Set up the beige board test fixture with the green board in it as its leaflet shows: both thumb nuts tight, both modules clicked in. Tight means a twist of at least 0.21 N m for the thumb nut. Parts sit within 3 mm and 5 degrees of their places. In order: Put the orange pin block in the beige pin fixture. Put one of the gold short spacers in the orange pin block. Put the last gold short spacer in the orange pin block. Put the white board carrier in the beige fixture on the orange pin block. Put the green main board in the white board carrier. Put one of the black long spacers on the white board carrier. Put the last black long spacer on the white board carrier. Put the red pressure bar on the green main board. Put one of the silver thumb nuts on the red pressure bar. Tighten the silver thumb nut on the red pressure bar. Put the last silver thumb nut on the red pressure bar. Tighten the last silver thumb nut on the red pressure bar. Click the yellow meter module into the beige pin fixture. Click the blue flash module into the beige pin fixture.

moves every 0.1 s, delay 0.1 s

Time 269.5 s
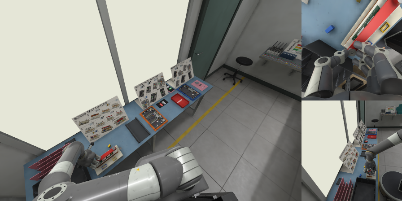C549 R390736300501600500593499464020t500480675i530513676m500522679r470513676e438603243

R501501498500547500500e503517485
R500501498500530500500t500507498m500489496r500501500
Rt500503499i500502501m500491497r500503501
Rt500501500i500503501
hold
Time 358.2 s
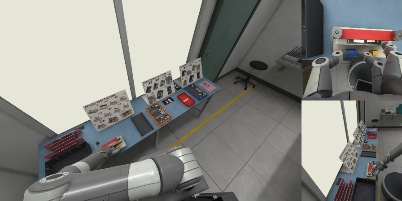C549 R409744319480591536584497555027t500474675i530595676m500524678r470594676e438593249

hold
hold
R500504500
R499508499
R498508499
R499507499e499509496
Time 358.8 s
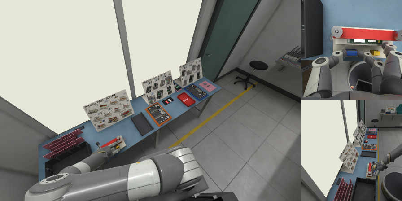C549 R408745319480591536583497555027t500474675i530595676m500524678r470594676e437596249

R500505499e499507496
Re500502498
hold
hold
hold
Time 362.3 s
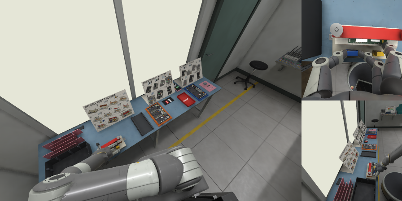C549 R408749319481592535583496555027t500476674i530595676m500526678r470594676e436598250

R501501499
R500500499
hold
R500500500
R499500501
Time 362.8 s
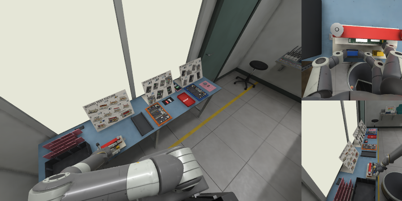C549 R408748319481592535583495556027t500476674i530595676m500526678r470594676e436598250

R499501501
R499502500
hold
R499503501
R499502501
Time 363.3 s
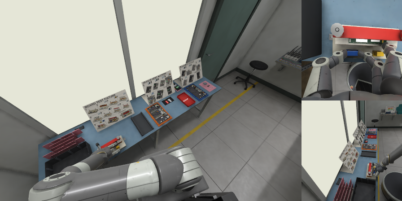C549 R408748319481592535583495556027t500476674i530595676m500526678r470594676e436598250

R499501502
R499501503
hold
R501500502
hold
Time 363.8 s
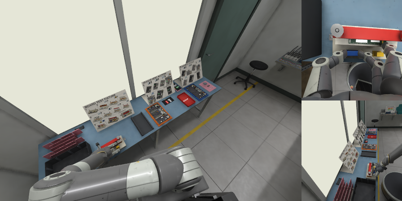C549 R408748319481592535583495556027t500476674i530595676m500526678r470594676e436598251

R500501502
R500502501
hold
R500503501
R501503502
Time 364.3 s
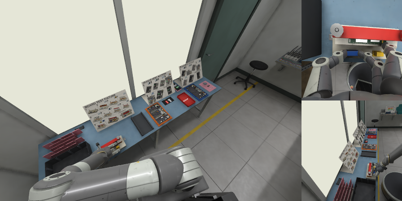C549 R408748319481592535583495556027t500476674i530595676m500526678r470594676e436598251

R502501502
R501501501
hold
R502499499
R502500499
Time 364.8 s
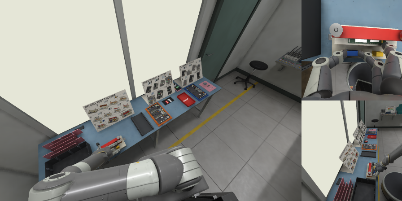C549 R408748319481592535583495556027t500476674i530595676m500526678r470594676e436598250

R501501499
R501502499
R501503500
R501503499
hold
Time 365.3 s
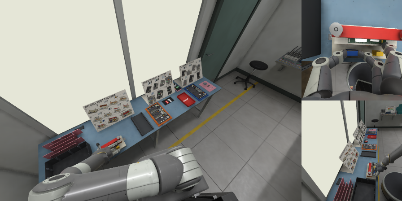C549 R408749319481592536583495556027t500476674i530595676m500526678r470594676e436598249

hold
R500503499
hold
R501504499
R501504499500499499500
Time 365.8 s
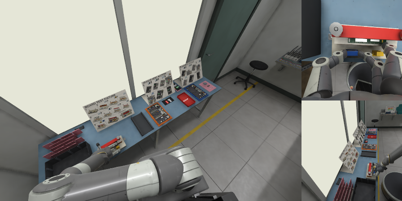C549 R408749319481592536583495556027t500476674i530595676m500526678r470594676e436599249

R500504499502499497500
R500505499503498496500
R501505500503498496500
R501505500502498496500
R501505500502499496500
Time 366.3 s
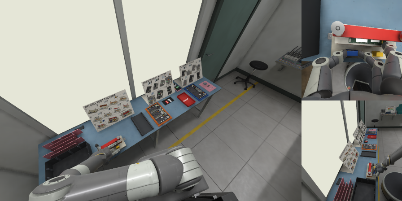C549 R408749319485591539581489557027t500476674i530595676m500526678r470594676e436599249

R502506500502500496500
R502506500502500496500
R502506501502500497500
R502506501501501498500
hold
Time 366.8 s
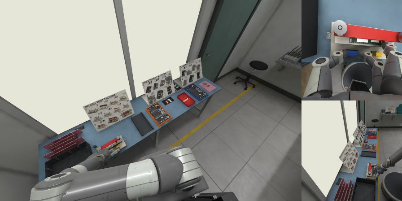C549 R408750319490590543581483556027t500476674i530595676m500526678r470594676e436599250

hold
R502506501
R500500500500500500500t500528488m500454477 B500500500
hold
hold
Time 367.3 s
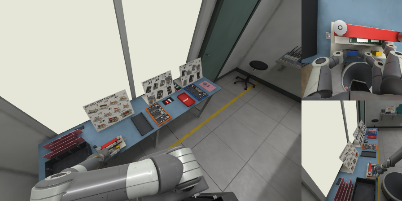C549 R408750318490590543581482556027t500476674i530595676m500526678r470594676e436599251

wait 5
R500500500
hold
hold
hold
R500501500t500515495m500475491
R500502500t500500499m500499500
Rt500498500m500501500
Rt500497500m500502500
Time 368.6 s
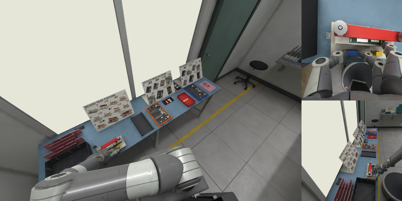C549 R407750318490590543581482556030t500475674i530595676m500528679r470594676e436599251

R500502501t500497500m500502500
Rt500493501i500508496m500505500r500509496
Rt500490501i500517491m500505499r500519490
Rt500489502i500517490m500503499
Rt500488502i500516489r500516489
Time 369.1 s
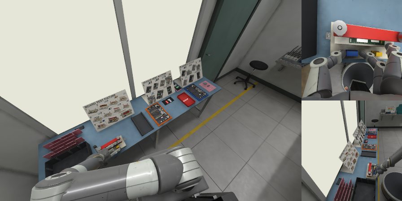C549 R408750319490590543581482556040t500470674i530607670m500533678r470607670e436599251

Rt500489502i500514490r500513490
R500500499t500489502r500510492
R500490499t500490503i500506495r500506495
R500478499t500490502m500501500r500504497
R501470498t500500501
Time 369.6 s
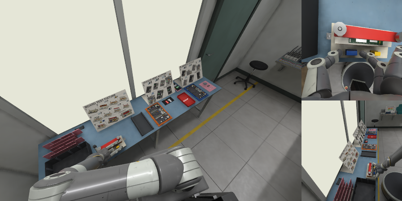C549 R408747318490590543581482556052t500458677i530623659m500534678r470623658e437597251

R503468497t500499499i500503497m500507500
R505464493m500507500
R507461489i500504496
R509461487t500493499m500509500
R509464486t500497500m500505500
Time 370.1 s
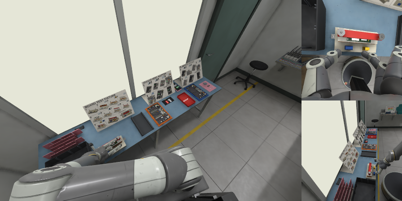C549 R410727315490590543581483556061t500456676i530622659m500541678r470625657e443578251

R507472489t500492500i500504496m500509500
R505481493
R503491497
R501497499
hold
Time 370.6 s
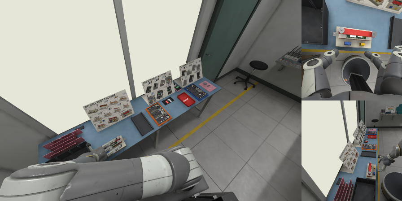C549 R413715310490590543581482556079t500448676i530622659m500550678r470625657e451564251

hold
hold
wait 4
R498509504499500501500t500505500i500503497m500495500
R496519509497501503500t500509500m500491500
R495525511496501504500t500512500m500488500
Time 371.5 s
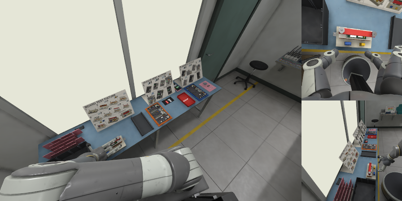C549 R413717311490590542581483556078t500448676i530622660m500550678r470625657e450566251

R495526512496500504500t500512500m500488500
R495526512496500504500t500512500m500488500
R495525511496501504500t500512500m500488500
R496523509497501503500t500512500m500488500
R497521507497500503500t500505500m500495500
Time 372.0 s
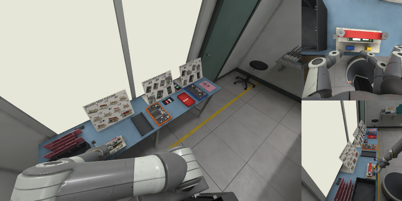C549 R410732317484592536583493555043t500465676i530621660m500532678r470625657e442579254

R499518504t500505500m500495500
R499515502t500505500m500495500
R500513501t500505500
R500512500t500505500m500495500
R500507500t500505500m500495500
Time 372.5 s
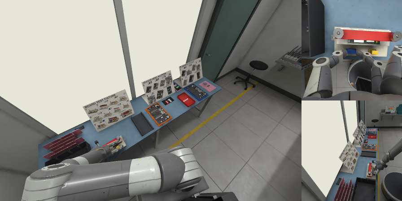C549 R409742319482593533583496555024t500474676i530621660m500522678r470625657e438589254

Rt500505500m500495500
Rt500505500m500495500
Rt500505500m500495500
Rt500505500m500495500
Rt500505500m500495500
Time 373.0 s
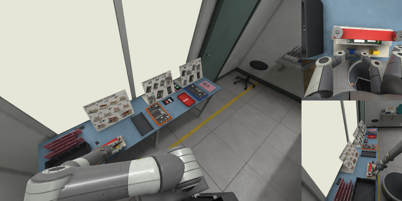C549 R409743319482593533583496555010t500481676i530621660m500515678r470625657e437591253

Rt500505500m500495500
Rt500505500m500495500
R500501500t500505500m500496500
R500503500t500504499i500503497m500494498r500499501
R500504500t500513494i500500499m500480490r500495505
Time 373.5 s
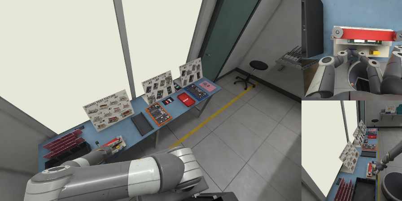C549 R409744319482593533583496555000t500488676i530621660m500509679r470625657e437592253

R500503500t500523488i500497502m500465479r500493506
R501503500t500529483i500495504m500457470r500493506
R501505500t500529483i500495504r500492506
R502506501i500496503r500492506
R502507501i500497502r500492506
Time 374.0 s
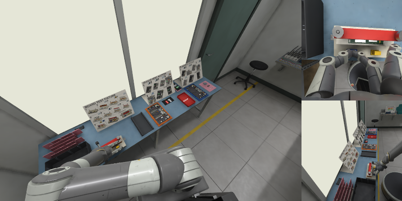C549 R408745319482593533583497555000t500490675i530612667m500506677r470617664e437593253

R502508501r500492505
Ri500498501r500493505
R502508501i500498501r500495503
R501508501500500499500i500497502r500496502
Ri500496502r500500499
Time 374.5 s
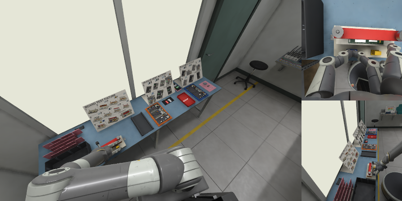C549 R408745319481592533583497555000t500491674i530608670m500507677r470606672e437594253

Rr500498501
Rr500495502
Ri500496502r500494503
Ri500495502
Ri500495502r500495502
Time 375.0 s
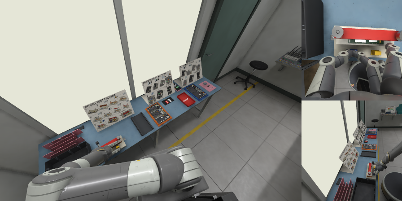C549 R408745319481593533583497555000t500491674i530603673m500507677r470599674e436594253

R502508501i500496502
R502509501i500496502
R503510501500500498500t500527485i500497501m500458471r500499500
R503507501t500519490i500506497m500468480r500507496
R503503501t500505497i500517491m500488493r500520489
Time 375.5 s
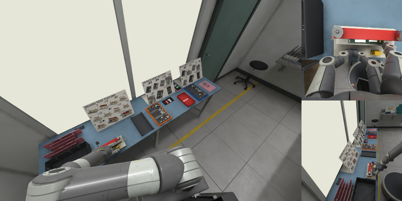C549 R408745319481593533583497555000t500491674i530595676m500507677r470594676e436594254

R503498501t500487501i500526483m500512500r500522487
R502493500t500494502i500521485m500506501r500521486
R500490500t500488501m500513501r500513490
R500490500t500483501i500506495m500518501
R500493501t500479500i500502498m500522500
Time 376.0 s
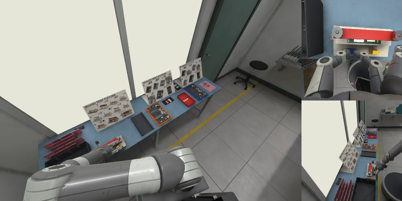C549 R409742319482593533583496555009t500482676i530623659m500515678r470623659e438590254

R500496501r500502498
R500498500r500503497
hold
hold
hold
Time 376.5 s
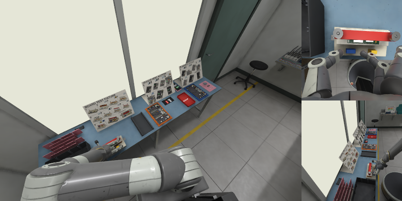C549 R409740319483593533583496555052t500462676i530625657m500537678r470622659e438587255

hold
R500506500
R500513500
R500515500
R500514500501500501500
R500513500
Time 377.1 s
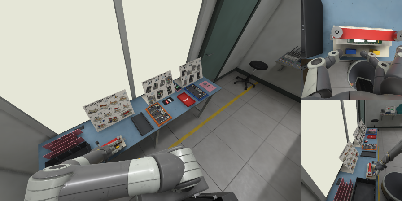C549 R409745319483593533583496555052t500462676i530625657m500537678r470622659e437592254

R501512500e497513498
R500507500e498506502
R500502500e500501499
Re500502500
Rt500504500m500496500r500503497
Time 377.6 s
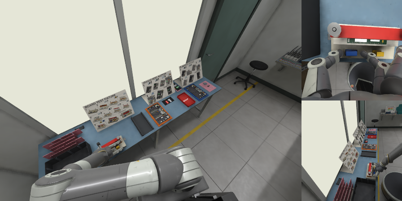C549 R409750319482592534583496555052t500462676i530625657m500537678r470622659e436598252

Rt500512500m500488500
hold
Rt500512500m500488500r500503497
Rt500507498i500498502m500490497r500502498
Rt500516494i500493506m500475490r500499501
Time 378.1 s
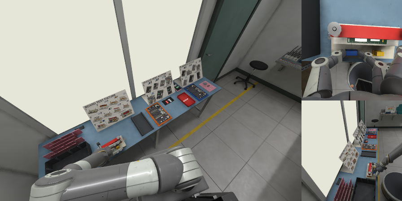C549 R409749319482592534583496555031t500472676i530625657m500526678r470621660e436598252

Rt500526488i500493506m500460479r500496503
Rt500529487i500492506m500458477r500493505
Rt500530487i500492506m500456477r500492506
R501499500i500492506r500492506
Ri500492505r500492505
